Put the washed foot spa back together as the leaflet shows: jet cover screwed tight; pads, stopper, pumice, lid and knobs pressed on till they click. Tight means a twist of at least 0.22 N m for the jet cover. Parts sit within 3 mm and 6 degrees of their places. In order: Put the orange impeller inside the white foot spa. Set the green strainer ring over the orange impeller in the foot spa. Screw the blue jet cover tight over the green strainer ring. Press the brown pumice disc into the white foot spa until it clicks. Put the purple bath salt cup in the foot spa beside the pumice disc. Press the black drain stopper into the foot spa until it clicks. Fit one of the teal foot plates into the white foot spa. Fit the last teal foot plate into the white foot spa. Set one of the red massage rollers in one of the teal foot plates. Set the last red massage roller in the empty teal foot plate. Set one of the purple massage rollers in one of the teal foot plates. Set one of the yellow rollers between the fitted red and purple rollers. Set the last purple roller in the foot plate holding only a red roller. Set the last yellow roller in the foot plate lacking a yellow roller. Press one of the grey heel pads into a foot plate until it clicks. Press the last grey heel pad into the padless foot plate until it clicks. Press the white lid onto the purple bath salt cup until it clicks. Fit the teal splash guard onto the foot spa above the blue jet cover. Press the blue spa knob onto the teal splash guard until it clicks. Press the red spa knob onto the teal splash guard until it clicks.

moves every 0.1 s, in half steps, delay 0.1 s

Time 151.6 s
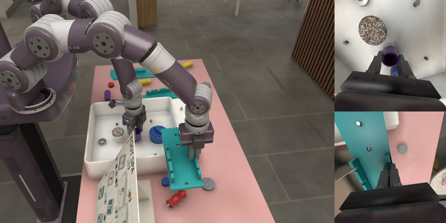C541 R521668390500600501599500515008e466569400 L467701446500600501545499589043e443580463

hold
hold
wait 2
L498498500
L496498498
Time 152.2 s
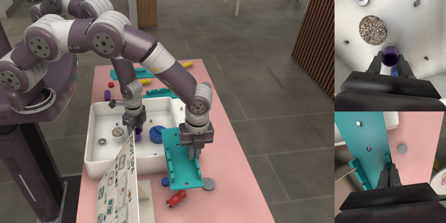C541 R521668390500600501599500515008e466569400 L467701446500600501545499589043e443580463

hold
hold
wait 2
L498500500
L498502500
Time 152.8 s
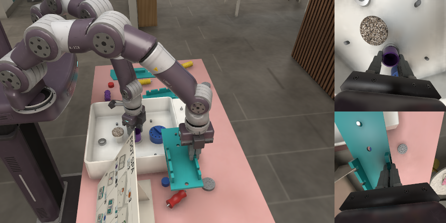C541 R521668390500600501599500515008e466569400 L467701446500600501545499589043e443580463

L498502500
L498502500
L498502500
L498502500
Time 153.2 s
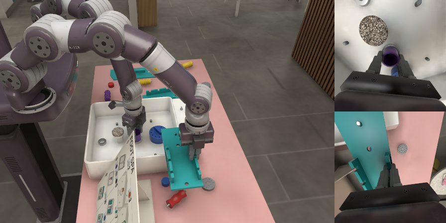C541 R521668390500600501599500515008e466569400 L467702446500600501545499589043e443581463

L498502500
L498504500
hold
L498502500
L498502502
hold
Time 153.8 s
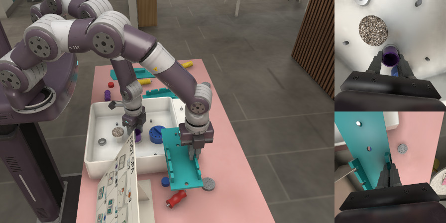C541 R521668390500600501599500515008e466569400 L467702446500600501545499589043e443581463

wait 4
L496502502
hold
L500504504
L500502502
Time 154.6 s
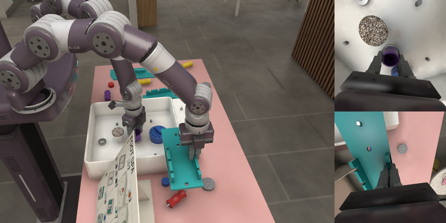C541 R521668390500600501599500515008e466569400 L467702446500600501545500589043e443581463

L498502500
L496502500
hold
L496504502
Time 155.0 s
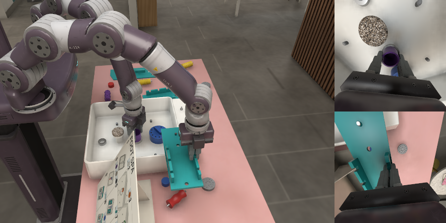C541 R521668390500600501599500515008e466569400 L467702446500600501545499589042e443581463

hold
L496502502500498500500
L498502500
L498502498
L496502496
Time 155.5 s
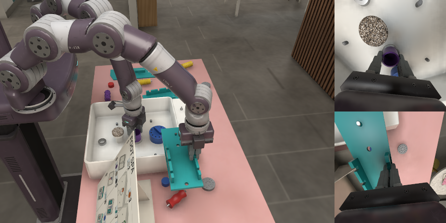C541 R521668390500600501599500515008e466569400 L467702446500600501544499590042e443581463

hold
hold
L496502500
L498502502
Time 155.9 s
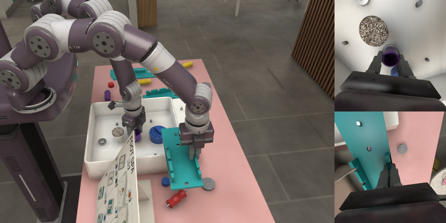C541 R521668390500600500599500515008e466569400 L467702446500600501544499590042e443581462

L498502504
hold
L498502506
hold
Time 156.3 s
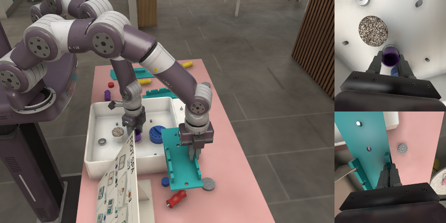C541 R521668390500600501599500515008e466569400 L467702446500600501544499590042e443581463

L496502504500502500500
L496500502
L498502502
L498502502
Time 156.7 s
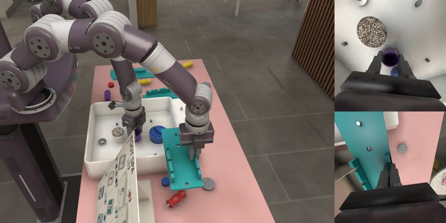C541 R521668390500600501599500515008e466569400 L467703446500600501545500589042e443582463

L498504502
hold
hold
L496504504498500500500
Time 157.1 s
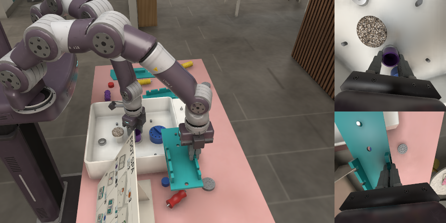C541 R521668390500600501599500515008e466569400 L467703446500600500545500589042e443582463

L496504504498498502506
hold
L496504502
L496502504
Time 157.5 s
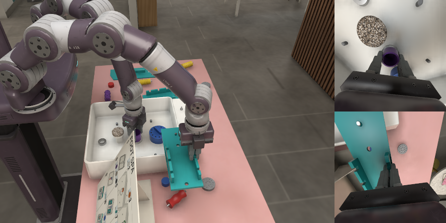C541 R521668390500600501599500515008e466569400 L467703446500600500544500590042e443582463

hold
hold
L498504502
hold
